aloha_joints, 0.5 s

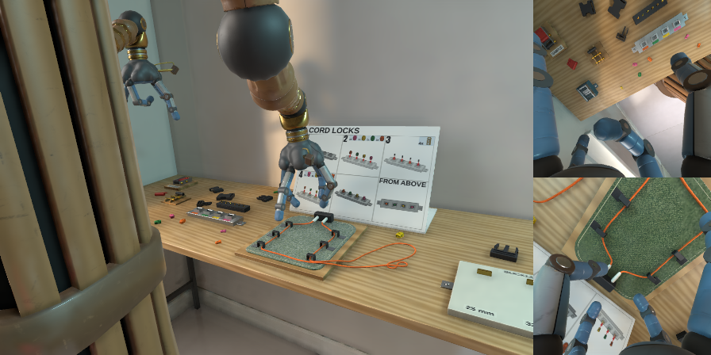R joints 20 3 -31 78 -5 -81 -61, 540 -202 86, 0 -12 -99, 30 95 -11, 68, tips 0 -45 176, 140 0 161, 0 43 178, -71 0 179. L joints 8 9 4 106 -1 -115 78, 578 341 344, 0 0 -100, 0 -100 0, 195, tips 0 110 179, 144 0 159, 0 -110 179, 26 0 114. Torso joints 725. Base. Camera -325 -431 419, 89 36 -27, 36 -93 -8
[0.141, 0.163, 0.066, 1.852, -0.011, -2.013, 1.360, 1.00, 0.000, 0.110, 0.179, 0.144, 0.000, 0.159, 0.000, -0.110, 0.179, 0.026, 0.000, 0.114, 0.343, 0.052, -0.533, 1.357, -0.093, -1.419, -1.061, 0.35, 0.000, -0.045, 0.176, 0.140, 0.000, 0.161, 0.000, 0.043, 0.178, -0.071, 0.000, 0.179, 0.725, 0.000, 0.000, 0.000]

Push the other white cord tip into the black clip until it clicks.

[0.141, 0.162, 0.066, 1.853, -0.011, -2.014, 1.360, 1.00, 0.000, 0.110, 0.179, 0.146, 0.000, 0.158, 0.000, -0.110, 0.179, 0.026, 0.000, 0.114, 0.353, 0.026, -0.524, 1.399, -0.093, -1.434, -1.072, 0.49, 0.000, -0.059, 0.179, 0.146, 0.000, 0.158, 0.000, 0.060, 0.179, -0.139, 0.000, 0.163, 0.725, 0.000, 0.000, 0.000]
